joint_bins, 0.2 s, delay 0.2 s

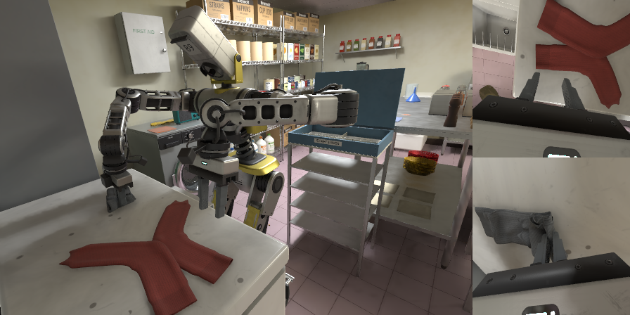R joints 100 9 -119 73 -78 78 57, 504 -79 877, 1 -21 -98, -5 98 -21, 8. L joints 106 71 -100 107 90 -85 37, 442 349 983, 18 1 -98, 2 -100 -1, 45. Torso joints 389. Base. Camera 717 722 1266, -66 -67 -34, -70 71 -6

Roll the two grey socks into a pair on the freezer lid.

129 147 136 142 132 115 125 16 128 128 128 128 128 128 128 105 128 128 128 128
